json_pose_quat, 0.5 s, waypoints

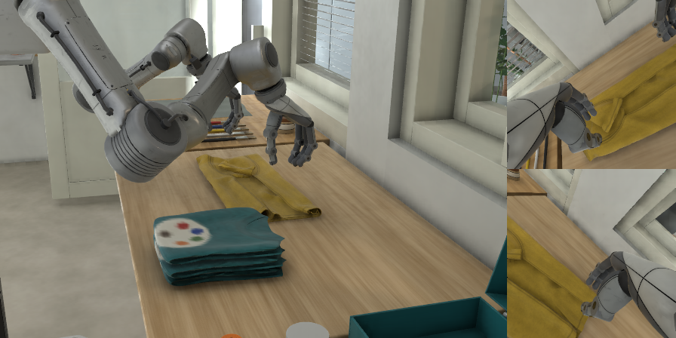R 576 -171 117, -14 -3 -99, 97 18 -14, 34, tips 14 26 134, 25 76 136, 7 76 135, -11 76 131. L 494 88 122, -15 -1 -99, -98 -10 15, 34, tips 14 -25 134, 25 -76 135, 7 -76 135, -11 -77 132. Base. Camera 162 -1369 532, 26 91 -33, 96 -27 1
{"right": {"position": [0.576, -0.171, 0.117], "rotation": [0.046, -0.640, -0.765, 0.055], "gripper": 0.034, "thumb": [0.014, 0.026, 0.134], "index": [0.025, 0.076, 0.136], "middle": [0.007, 0.076, 0.135], "ring": [-0.011, 0.076, 0.131]}, "left": {"position": [0.494, 0.088, 0.122], "rotation": [0.055, 0.738, -0.670, -0.052], "gripper": 0.034, "thumb": [0.014, -0.025, 0.134], "index": [0.025, -0.076, 0.135], "middle": [0.007, -0.076, 0.135], "ring": [-0.011, -0.077, 0.132]}, "base": [0.000, 0.000, 0.000]}

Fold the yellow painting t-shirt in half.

{"right": {"position": [0.600, -0.199, 0.106], "rotation": [0.008, -0.440, -0.898, 0.019], "index": [0.025, 0.075, 0.136]}, "left": {"position": [0.481, -0.008, 0.122], "rotation": [0.026, 0.506, -0.861, -0.045]}}
